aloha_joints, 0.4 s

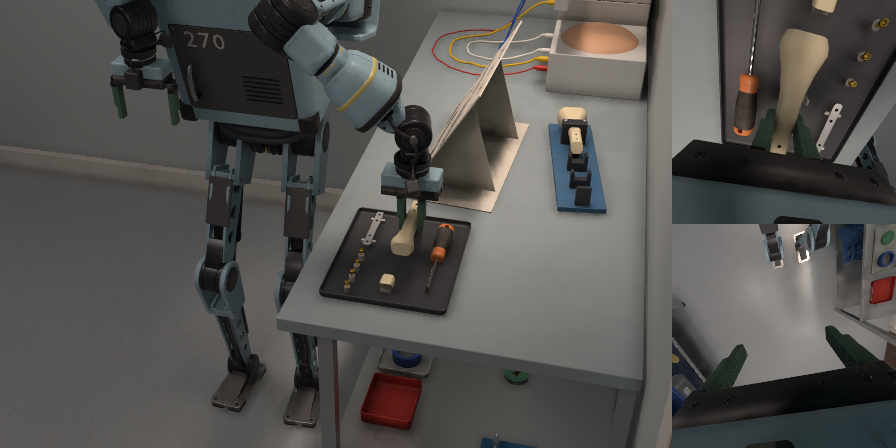R joints 168 -1 -147 139 -39 22 -113, 278 -111 203, 0 0 -100, 0 100 0, 110. L joints 121 -7 131 117 93 48 -104, 326 461 63, -1 1 -100, 1 -100 -1, 25. Torso joints 483. Base. Camera 1792 782 1060, -79 -26 -55, -29 96 -2
[2.121, -0.131, 2.290, 2.047, 1.617, 0.839, -1.822, 0.22, 2.937, -0.018, -2.567, 2.419, -0.687, 0.383, -1.963, 1.00, 0.483, 0.000, 0.000, 0.000]

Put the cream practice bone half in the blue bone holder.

[2.153, 0.033, 2.104, 1.846, 1.373, 0.974, -1.697, 0.00, 2.940, -0.017, -2.566, 2.420, -0.686, 0.384, -1.963, 1.00, 0.482, 0.000, 0.000, 0.000]
